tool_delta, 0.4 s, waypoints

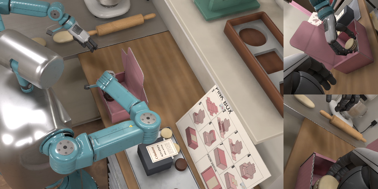R -77 1370 947, 1 100 0, 10 0 99, 45, tips 15 14 124, 21 74 125, 4 75 126. L -179 1292 1119, 28 95 11, -80 17 57, 36, tips 15 -21 124, 21 -72 125, 4 -72 125. Base. Camera 2353, 5 83 56, 100 -6 0

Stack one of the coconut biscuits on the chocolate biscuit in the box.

R499499529500500500485t500513499i499494499m500494499 L500500500500500500501t500500500i500499500m500500500 B500500500
